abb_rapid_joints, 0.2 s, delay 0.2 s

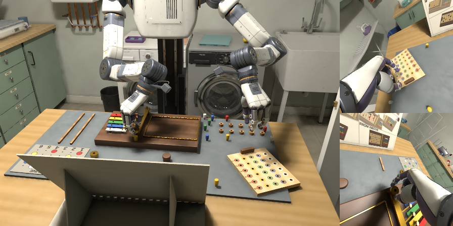R joints 30 1 -45 88 -16 -108 83, 545 -60 937, 0 0 -100, 67 -74 -1, 4, tips 1 33 124, 29 60 125, 7 44 71, -10 41 64, -21 41 57. L joints 24 46 -28 106 22 -81 54, 561 341 988, 0 0 -100, -91 -41 0, 12, tips 11 -26 124, 21 -72 125, 6 -34 78, -12 -67 121, -18 -33 68. Torso joints 840. Base. Camera 1418 181 1490, -87 -11 -48, -12 99 -2
T_ROB_R: MoveAbsJ [29.6,1.0,-44.8,88.0,-16.4,-107.6,83.4], vmax, fine, tool0;
T_ROB_R: g_MoveTo 4.3;
T_ROB_R: Set_thumb [1.2,32.9,124.4];
T_ROB_R: Set_index [28.7,60.0,125.5];
T_ROB_R: Set_middle [6.9,44.3,70.6];
T_ROB_R: Set_ring [-10.0,41.2,63.5];
T_ROB_R: Set_little [-20.9,40.7,56.8];
T_ROB_L: MoveAbsJ [23.6,46.1,-27.7,106.0,22.2,-81.2,54.4], vmax, fine, tool0;
T_ROB_L: g_MoveTo 11.8;
T_ROB_L: Set_thumb [11.1,-26.1,124.4];
T_ROB_L: Set_index [21.1,-72.2,125.2];
T_ROB_L: Set_middle [5.8,-33.5,78.0];
T_ROB_L: Set_ring [-12.4,-66.5,121.2];
T_ROB_L: Set_little [-17.7,-32.7,67.8];
Set_torso [839.6];
Set_base [0.0,0.0,0.0];

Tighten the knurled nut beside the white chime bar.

T_ROB_R: g_MoveTo 0.2;
T_ROB_R: Set_thumb [15.4,37.8,122.3];
T_ROB_R: Set_index [18.1,55.1,122.6];
T_ROB_R: Set_ring [-10.0,41.3,63.7];
T_ROB_R: Set_little [-20.7,40.7,56.8];
T_ROB_L: g_MoveTo 11.6;
T_ROB_L: Set_thumb [10.9,-26.3,124.4];
T_ROB_L: Set_index [21.1,-72.1,125.1];
T_ROB_L: Set_middle [5.8,-33.5,77.9];
T_ROB_L: Set_ring [-12.2,-66.2,120.6];
T_ROB_L: Set_little [-17.6,-32.7,67.7];
